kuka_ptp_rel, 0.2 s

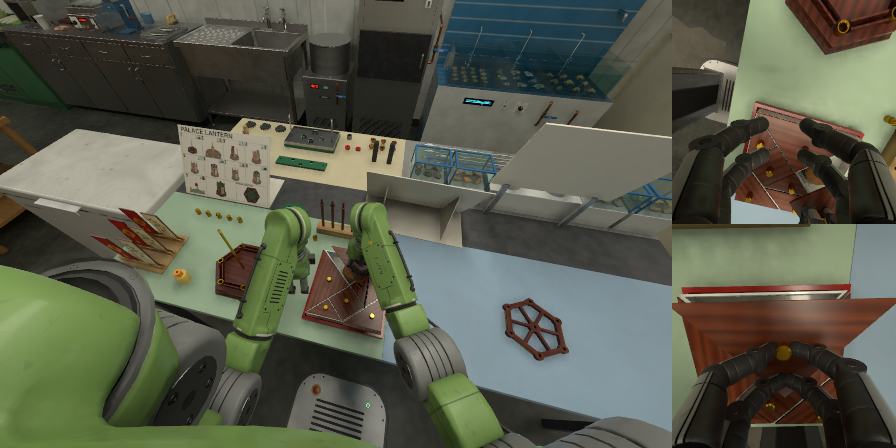R joints -30 -5 60 50 131 131 -109, 473 25 963, 2 -1 -100, 1 -100 1, 8, tips 19 -12 145, 18 12 145, -18 6 145, -18 -3 146. L joints -3 -52 85 81 116 151 -45, 361 188 1019, -1 2 -100, 96 27 0, 30, tips 18 23 147, 18 -23 146, -18 -23 147, -18 23 147. Torso joints 820. Base. Camera 105 19 1659, 59 14 -79, 24 -97 0

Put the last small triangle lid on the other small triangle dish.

R: PTP_REL {A1 -0.72, A2 2.06, A3 -2.49, A4 -0.74, A5 1.28, A6 -1.98, A7 2.02}
R: GRIP(0.0)
L: PTP_REL {A1 -0.01, A2 -0.06, A3 0.01, A4 0.06, A5 -0.01, A6 0.01, A7 0.01}
L: GRIP(29.7)
